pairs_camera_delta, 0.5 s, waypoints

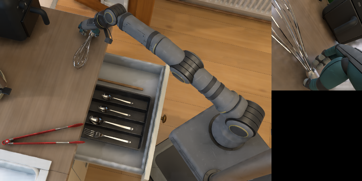R -185 -232 1252, -4 24 97, -98 -21 1, 33, tips 13 16 104, 18 62 105, 4 62 105. Camera 1249, 8 -39 -92

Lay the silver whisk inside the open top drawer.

position x=+5 y=-6 z=+3 rotation rx=-4.5 ry=+1.1 rz=+5.5 thumb thumb_x=+0 thumb_y=-1 thumb_z=+0 index index_x=+0 index_y=+0 index_z=+0 middle middle_x=+0 middle_y=+1 middle_z=+0
